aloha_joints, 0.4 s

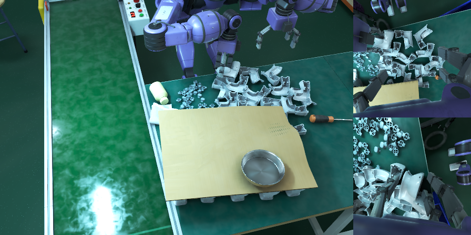R joints 127 61 -72 135 -90 98 -141, 465 -50 67, 18 -11 -98, -87 44 -21, 72. L joints 131 69 -53 104 -71 115 -110, 558 125 251, 0 0 -100, 0 100 0, 128. Torso joints 216. Camera 1582 -552 1185, -61 16 -78, 23 97 1
[2.281, 1.212, -0.918, 1.813, -1.238, 2.013, -1.912, 1.00, 2.211, 1.067, -1.259, 2.353, -1.569, 1.707, -2.466, 0.56, 0.216]

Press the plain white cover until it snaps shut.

[2.281, 1.212, -0.918, 1.814, -1.238, 2.013, -1.912, 1.00, 2.189, 1.068, -1.271, 2.357, -1.598, 1.698, -2.468, 0.56, 0.216]
